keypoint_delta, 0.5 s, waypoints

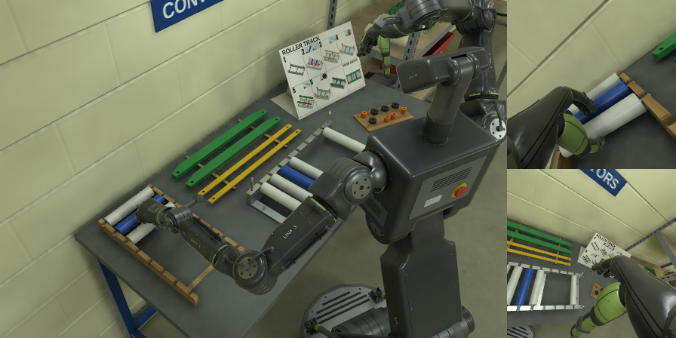R 333 634 1076, 0 100 0, -43 0 90, 96, tips 15 -12 123, 21 106 124, 4 106 125, -13 107 122, -28 104 102. L -326 1105 902, -28 93 23, 72 36 -59, 43, tips 15 -17 124, 24 -76 126, 6 -76 125, -10 -40 66, -21 -39 59. Base. Camera 1156, 0 70 72, 100 0 0

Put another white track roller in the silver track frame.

R500500500 L496518503498498503504502497t500498500i500503500m500502500r500500500l500500500 B500500500
